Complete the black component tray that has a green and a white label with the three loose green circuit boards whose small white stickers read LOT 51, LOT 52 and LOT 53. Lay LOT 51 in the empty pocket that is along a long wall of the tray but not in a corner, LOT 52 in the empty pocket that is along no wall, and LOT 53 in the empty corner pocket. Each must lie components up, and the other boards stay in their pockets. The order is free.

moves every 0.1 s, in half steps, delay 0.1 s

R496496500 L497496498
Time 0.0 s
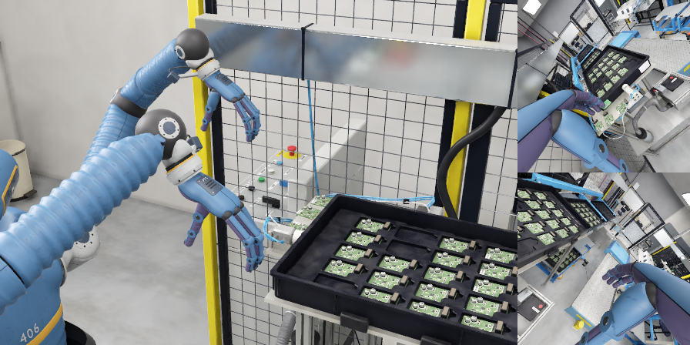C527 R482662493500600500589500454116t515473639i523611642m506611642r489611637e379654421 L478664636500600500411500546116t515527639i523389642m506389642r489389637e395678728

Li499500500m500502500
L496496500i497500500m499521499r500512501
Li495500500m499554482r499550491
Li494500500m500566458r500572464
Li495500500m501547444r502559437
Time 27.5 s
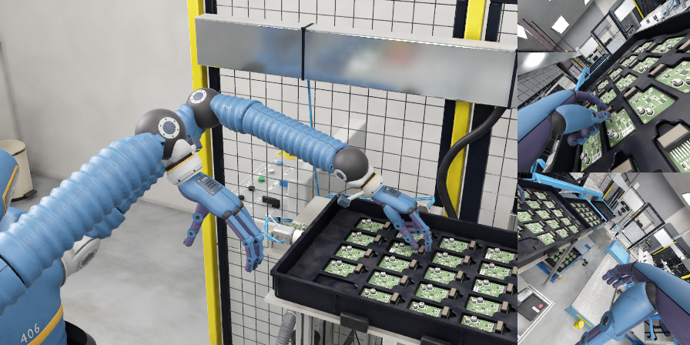C527 R482662493500600500589500454116t515473639i523611642m506611642r489611637e379654421 L586718581522597486412526540000t525427636i525400644m507466581r491469570e459663678

L498468499i497488498
L498444499t500502501i499489498
L493420500500502500500t500499500i501501500
L476418509501516498500t500499500i501505500
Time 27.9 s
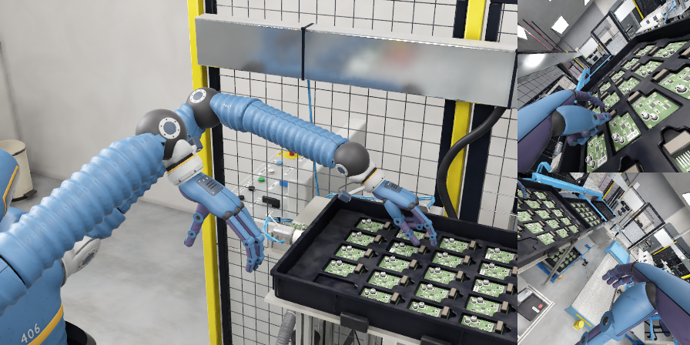C527 R483662493500600500589500454116t515473639i523611642m506611642r489611637e379654421 L586710581522597486412526540000t524429637i522387642m507466581r491469570e458661678

L451434522500536496500t500501500
L438460537501552494500t500502501i500503500
L432480543500558493500t500501500
R499498502 L430494541500558493500t500499500
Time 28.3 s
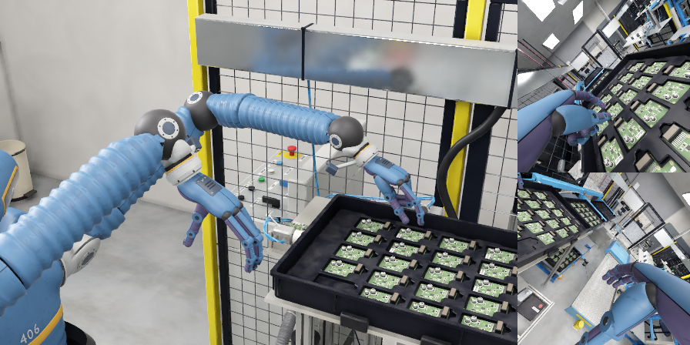C527 R482662492500600500589500454116t515473639i523611642m506611642r489611637e379654421 L578699585521596482424528559000t524429637i523393642m507466581r491469570e457670688

L428498538501558494500t500499500
L427494535501560494500
L426494532501560494500t500502500
L427494535501560494500t500501500
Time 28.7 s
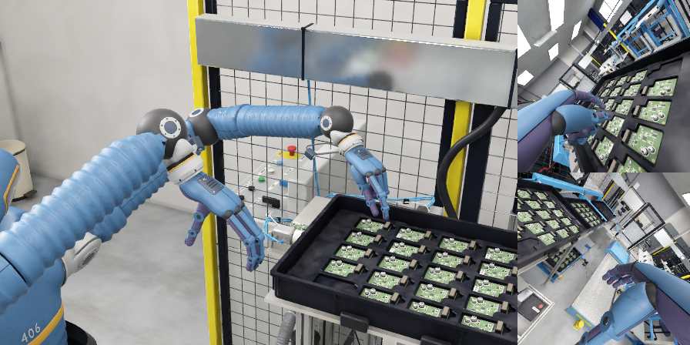C527 R483662493500600500589500454116t515473639i523611642m506611642r489611637e378654421 L563699594517595474461531587000t524428637i523394642m507466581r491469570e455690703

L428496538501560494500
L429498539501560494500t500499500
L430498537501560494500
L430498537501560494500
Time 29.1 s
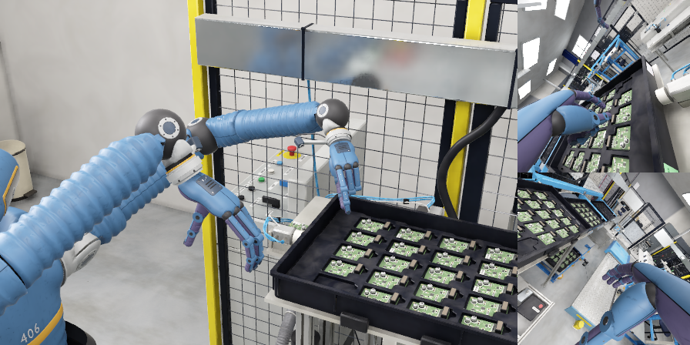C527 R482662493500600500589500454116t515473639i523611642m506611642r489611637e379654421 L548698602511594469502531595000t524429637i523394642m507466581r491469570e453698708

L430498534503560495500t499501500
L430508534503558495500
R495496497 L433528532503554495500t500501500
L448550527502544497500t500499500
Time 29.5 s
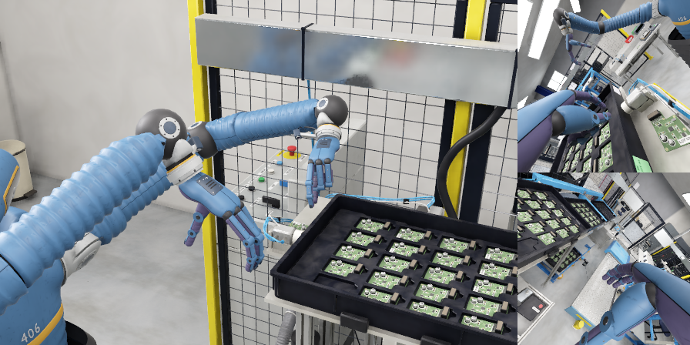C527 R482662493500600500589500454116t515473639i523611642m506611642r489611637e378654421 L535699609504594467538529588000t524428636i523394642m507466581r491469570e452700709

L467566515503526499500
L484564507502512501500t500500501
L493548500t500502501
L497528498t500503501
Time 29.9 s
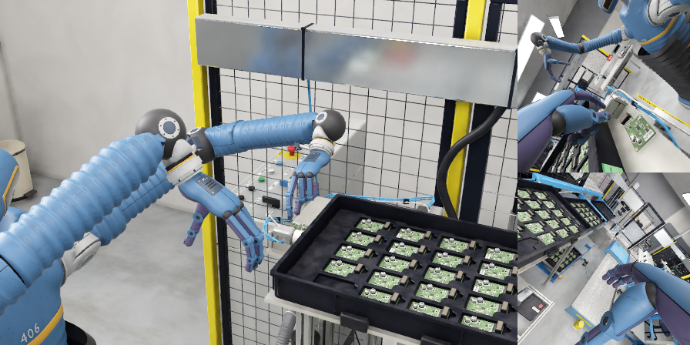C527 R482662493500600500589500454116t515473639i523611642m506611642r489611637e379654421 L528711613500594467556527578000t524428637i523394642m507466581r491469570e451706712

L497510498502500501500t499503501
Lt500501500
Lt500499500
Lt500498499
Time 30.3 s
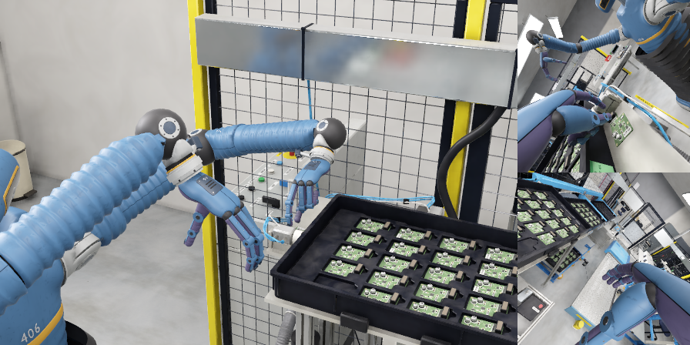C527 R482662493500600500589500454116t515473639i523611642m506611642r489611637e378654421 L528715613499595468556527578000t524430637i523394642m507466581r491469570e451708712

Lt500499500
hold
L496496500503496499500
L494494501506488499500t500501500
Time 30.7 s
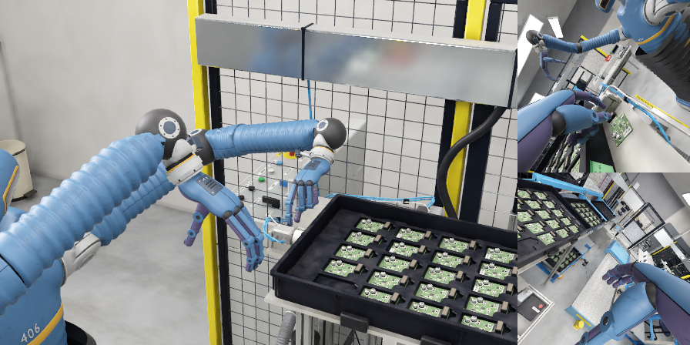C527 R482662493500600500589500454116t515473639i523611642m506611642r489611637e378654421 L528715613499595468556527578000t524429637i523394642m507466581r491469570e451708713

L491492504508476498500
L488492504513464498500t500501500
L487490506517452499500t500499500
L487490506522446499500
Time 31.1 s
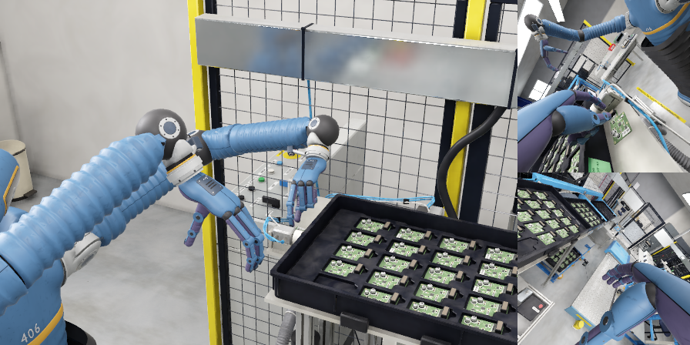C527 R482662493500600500589500454116t515473639i523611642m506611642r489611637e378654421 L528715614504596474543522588000t524429637i523394642m507466581r491469570e448710715

L486490503523442497500
L487490499524442496500t500501500
L488490497524442496500e494506506
L488490497523442497500
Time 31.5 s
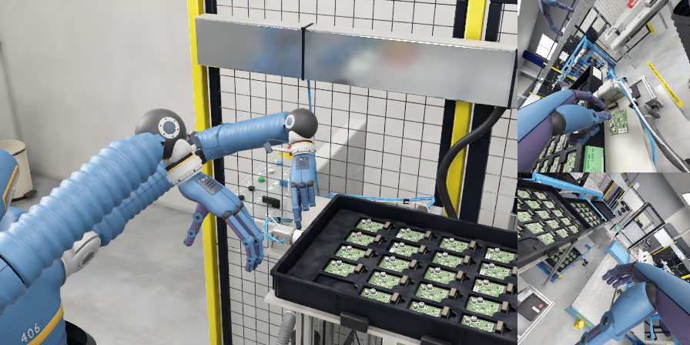C527 R482662493500600500589500454116t515473639i523611642m506611642r489611637e378654421 L526714616512599493504506600000t524428637i523394642m507466581r491469570e444712719

L489490495521444496500t499500500
L489490495518448497500t500499500
L490492494515458498500
L491494495513472498500t500501500
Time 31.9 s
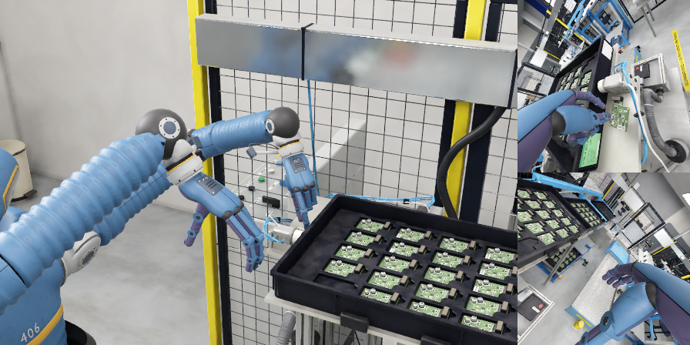C527 R482662493500600500589500454116t515473639i523611642m506611642r489611637e379654421 L525713617512598514465491593000t524428637i523394642m507466581r491469570e444709718

L495494497508484498500t500502501
Lt500502501
L496496500500498500500t500500501
Lt499500500
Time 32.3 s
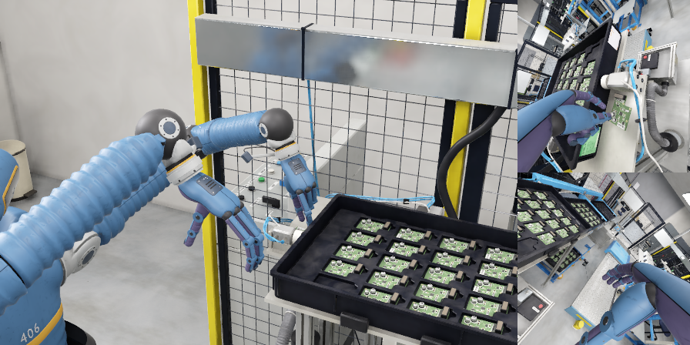C527 R482662493500600500589500454116t515473639i523611642m506611642r489611637e379654421 L524713616510597521452486586000t524430638i523394642m507466581r491469570e444706717

hold
L497498498t500501500
L497508498
L498518499t501500500
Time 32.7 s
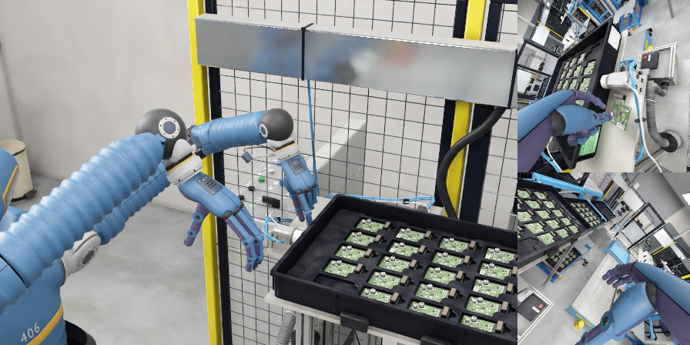C527 R482662493500600500589500454116t515473639i523611642m506611642r489611637e379654421 L524713616510597521451487586000t524429637i523394642m507466581r491469570e444706717

L498520499t500499500
L498516499
L497510501t499500500
L495504504t499502500
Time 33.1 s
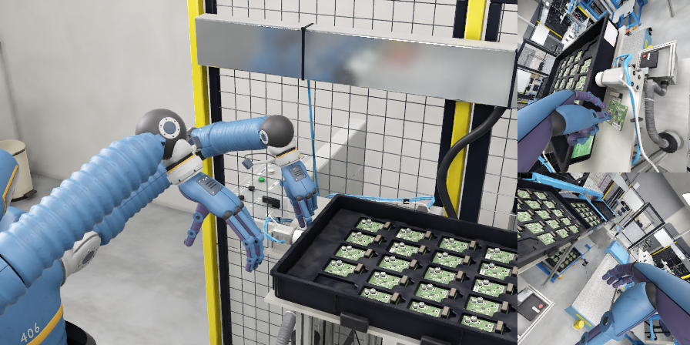C527 R482662493500600500589500454116t515473639i523611642m506611642r489611637e379654421 L524718616510597521451487586000t524428637i523394642m507466581r491469570e444708718

L495500509
L494498513t501500500
L496496518t500498500
L496496521
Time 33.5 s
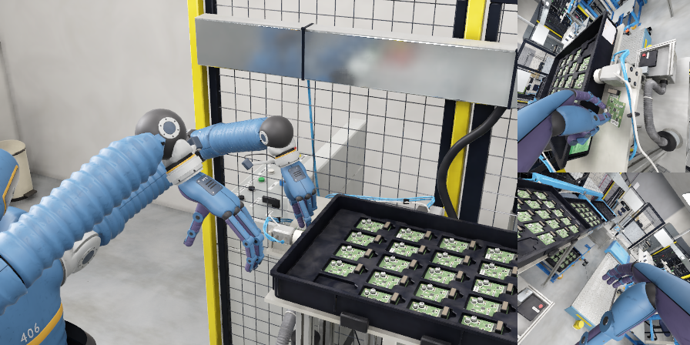C527 R482662493500600500589500454116t515473639i523611642m506611642r489611637e379654421 L524718619510597521451487586000t524429637i523394642m507466581r491469570e443711719

L495496523t500501500
L495496523t500503501
L495496523t500502501
L494496522t500499500
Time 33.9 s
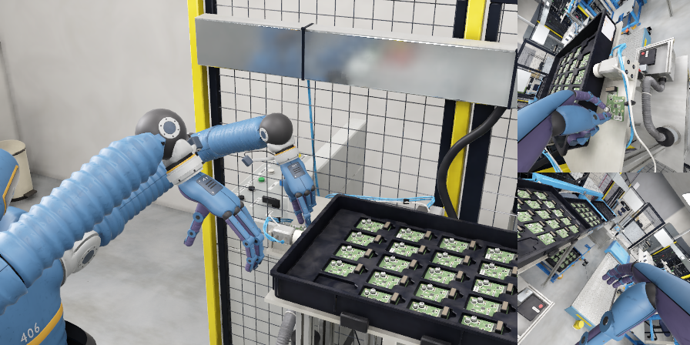C527 R482662493500600500589500454116t515473639i523611642m506611642r489611637e379654421 L524718624510597521452487586000t524429637i523394642m507466581r491469570e441715721

L495494520t500499500
L495494516t500501500
L496488510
L497480501t500501500
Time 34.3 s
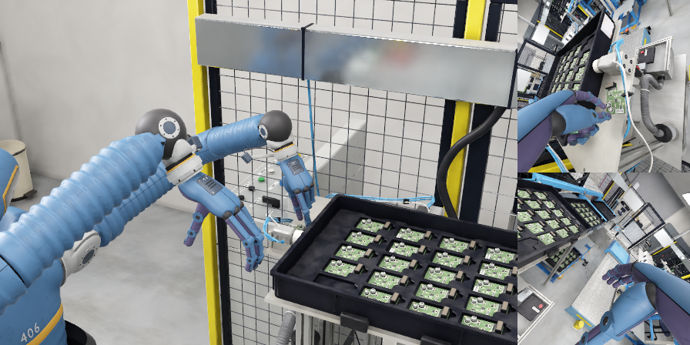C527 R482662493500600500589500454116t515473639i523611642m506611642r489611637e379654421 L523718628510597521452487586000t524429637i523394642m507466581r491469570e440717722

L499474494498506499500t500498499
L499474490494512499500
L502482489488520497500
L503490488483526497500
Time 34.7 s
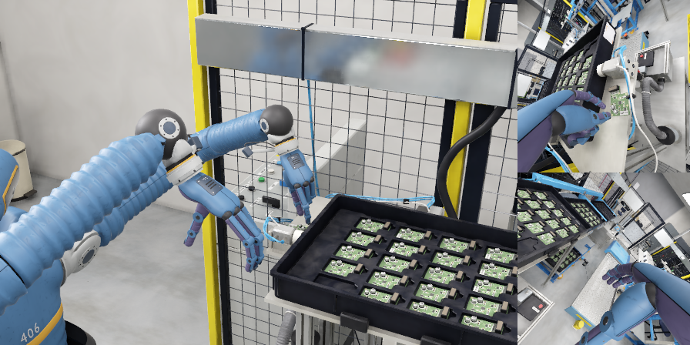C527 R482662492500600500589500454116t515473639i523611642m506611642r489611637e379654421 L524714626513598516459491591000t525427636i523394642m507466581r491469570e441716722

L506498487480532497500t500501501
L507500485479534496500
L508500484479534496500t500501501
L507500481478534498500t499502501
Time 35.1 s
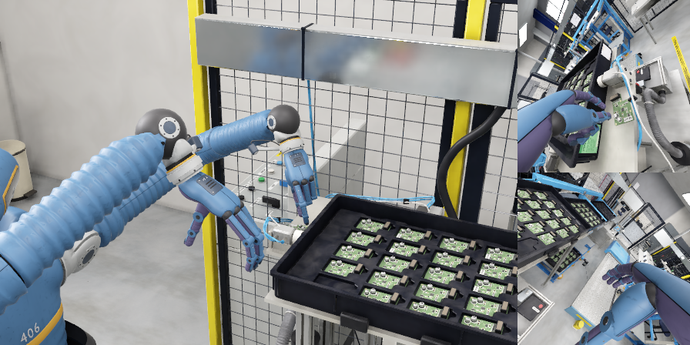C527 R482662493500600500589500454116t515473639i523611642m506611642r489611637e379654421 L526714623516599500478503598000t524428637i523394642m507466581r491469570e440719722

L507500481478534498500
L508500484479534496500t500501500
L506500487480532497500
L506500487483526497500
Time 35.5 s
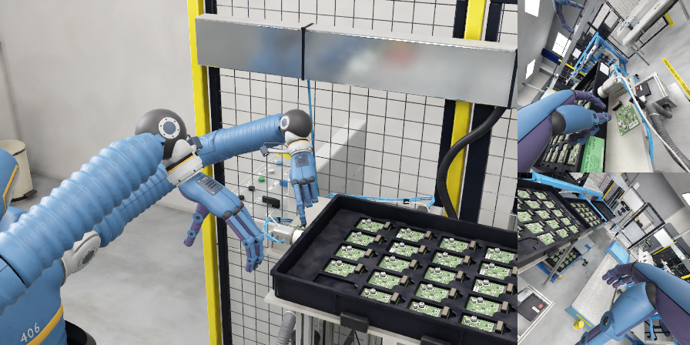C527 R482662493500600500589500454116t515473639i523611642m506611642r489611637e378654421 L528715619516597481503519598000t524429637i523394642m507466581r491469570e440720722

L504498490489518498500t500499500
L501498494493512500500
L499498494496508500500
L498498496496506500500t499501500
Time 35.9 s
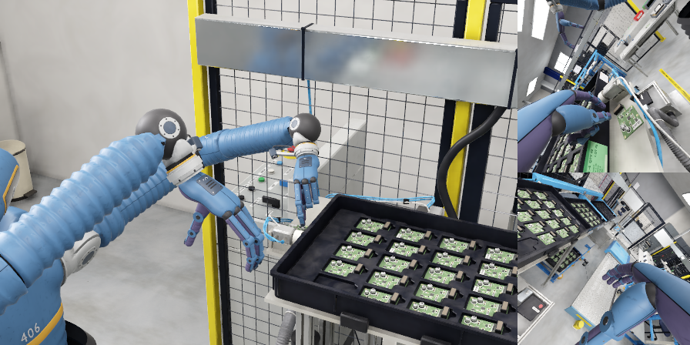C527 R482662493500600500589500454116t515473639i523611642m506611642r489611637e378654421 L530715617513595472515526595000t524428637i523394642m507466581r491469570e441719721

hold
L496496500500500500500t500501501
Lt501500500
hold
